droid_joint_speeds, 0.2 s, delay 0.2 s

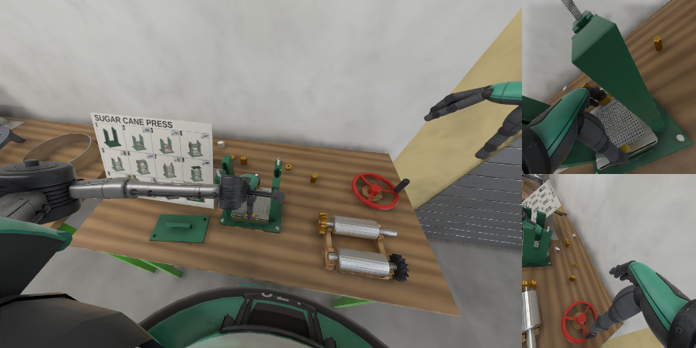R joints 22 75 0 103 108 -70 -28, 463 -340 341, 11 21 -97, 71 67 23, 96, tips 15 -12 123, 21 106 124, 4 106 125, -13 107 122, -28 104 102. L joints 57 50 -90 125 18 -75 87, 397 97 67, 1 -3 -100, -100 -2 -1, 96, tips 15 17 120, 21 -113 120, 4 -112 124, -12 -107 122, -28 -105 102. Torso joints 341. Base. Head 10 48. Camera 95 14 573, 63 12 -77, 17 -98 -1

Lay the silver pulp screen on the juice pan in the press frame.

[-1.20, 0.06, 0.88, 0.59, -0.43, 0.41, 0.59, 0.06, 0.000, 0.017, 0.000, 0.000, -0.025, 0.000, 0.000, 0.008, 0.000, 0.000, -0.018, 0.000, 0.000, -0.012, 0.006, 0.00, 0.01, 0.01, -0.04, 0.10, 0.05, -0.04, 0.00, 0.010, 0.046, -0.010, 0.000, -0.061, -0.020, 0.000, -0.055, -0.010, 0.000, -0.005, 0.000, 0.000, -0.005, 0.000, 0.000, 0.000, 0.000, 0.00, 0.00, 0.00]
